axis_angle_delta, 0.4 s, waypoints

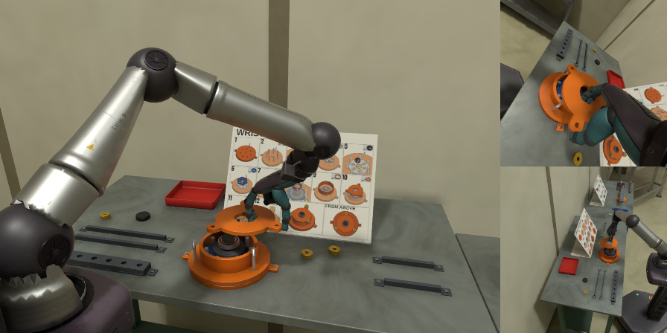R 479 -238 136, 0 0 -100, 22 98 0, 68, tips 16 5 125, 24 88 125, 7 89 125, -10 43 56, -22 41 51. Base. Camera -298 -445 586, 89 29 -36, 30 -95 -1

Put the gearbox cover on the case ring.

position: 0.0 0.0 -1.1; rotation: 0.98 -0.17 0.04 0.5; gripper: 5.4; thumb: 0.3 4.0 -0.7; index: -0.1 -2.3 -0.2; middle: -0.1 -1.6 -0.2; ring: 0.0 0.0 0.0; little: 0.0 0.0 0.0
base: 0.0 0.0 0.0
